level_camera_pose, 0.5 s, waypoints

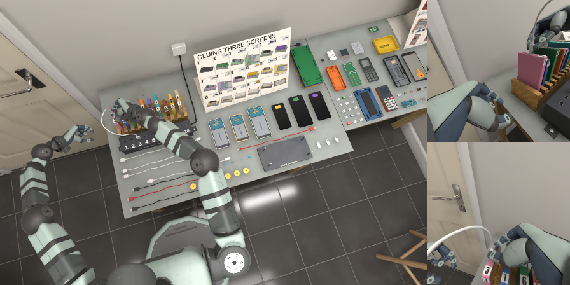R -378 1069 414, -74 65 -19, -20 5 98, 0, tips 13 31 104, 14 50 105, 6 38 52, -9 36 47. L -495 1159 345, 67 74 5, 8 0 -100, 13, tips 12 -22 104, 13 -57 106, 5 -36 62, -8 -34 56. Base. Camera 1253, 2 96 26, 100 -2 0
R405767353426565481480505598000t500500500i500500500m500500500r500500500 L376790336567574505508500400013t500500500i500500500m500500500r500500500 B500500500

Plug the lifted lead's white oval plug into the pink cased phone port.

R405767353426565481479505598000t505531482i506469481m500499501r499500500 L376790336566575505508500400013t499499500i499501500r500500499
